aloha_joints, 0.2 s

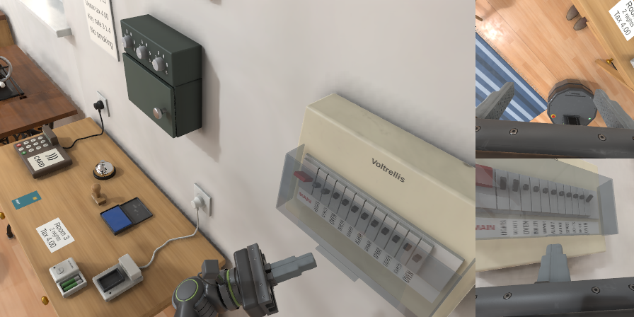R joints -3 55 93 -61 -80 -83, 421 -719 1268, 20 -88 42, -97 -23 0, 0. L joints 49 11 68 14 -116 8, 642 233 1094, 0 0 -100, 0 -100 0, 110. Torso joints 901. Camera 32 -595 1801, 77 2 -64, 7 -100 6
[0.855, 0.200, 1.190, 0.241, -2.021, 0.146, 1.00, -0.058, 0.968, 1.616, -1.058, -1.401, -1.451, 0.00, 0.901]

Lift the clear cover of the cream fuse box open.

[0.853, 0.201, 1.193, 0.243, -2.023, 0.146, 1.00, -0.017, 1.004, 1.514, -1.030, -1.340, -1.402, 0.00, 0.901]
